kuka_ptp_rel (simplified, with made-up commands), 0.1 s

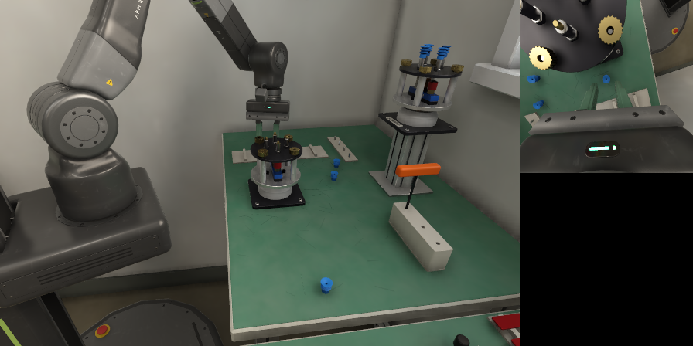R joints -17 41 99 -8 48 148, 484 42 906, -10 -13 -99, -81 58 0, 31. Torso joints 490. Base. Camera 119 -612 1259, 40 76 -51, 88 -47 -1

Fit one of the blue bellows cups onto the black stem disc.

PTP_REL {A1 -0.01, A2 1.44, A3 0.27, A4 -0.27, A5 -1.70, A6 0.37}
